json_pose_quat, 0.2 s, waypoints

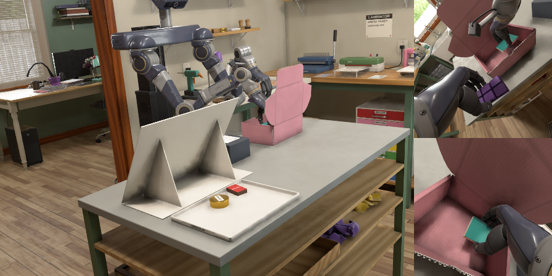R 610 -23 917, -1 0 -100, 100 -3 -1, 53, tips 15 12 124, 21 80 126, 4 81 125, -13 81 121, -28 77 109. L 450 160 992, 0 0 -100, -98 20 0, 41, tips 15 -18 124, 21 -74 125, 4 -73 125, -13 -72 121, -27 -69 109. Base. Camera 1595 -1577 1385, -63 73 -27, 77 63 -9
{"right": {"position": [0.610, -0.023, 0.917], "rotation": [0.002, -0.718, -0.696, 0.005], "gripper": 0.053, "thumb": [0.015, 0.012, 0.124], "index": [0.021, 0.080, 0.126], "middle": [0.004, 0.081, 0.125], "ring": [-0.013, 0.081, 0.121], "little": [-0.028, 0.077, 0.109]}, "left": {"position": [0.450, 0.160, 0.992], "rotation": [0.002, 0.631, -0.776, 0.000], "gripper": 0.041, "thumb": [0.015, -0.018, 0.124], "index": [0.021, -0.074, 0.125], "middle": [0.004, -0.073, 0.125], "ring": [-0.013, -0.072, 0.121], "little": [-0.027, -0.069, 0.109]}, "base": [0.000, 0.000, 0.000]}

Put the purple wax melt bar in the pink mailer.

{"right": {"position": [0.616, -0.024, 0.885], "rotation": [0.001, -0.718, -0.696, 0.002], "gripper": 0.038, "thumb": [0.014, 0.030, 0.122], "index": [0.021, 0.072, 0.125], "middle": [0.005, 0.075, 0.124], "ring": [-0.012, 0.078, 0.122]}, "left": {"gripper": 0.026, "thumb": [0.014, -0.030, 0.122], "index": [0.021, -0.069, 0.124], "middle": [0.004, -0.068, 0.124], "ring": [-0.013, -0.070, 0.121]}}
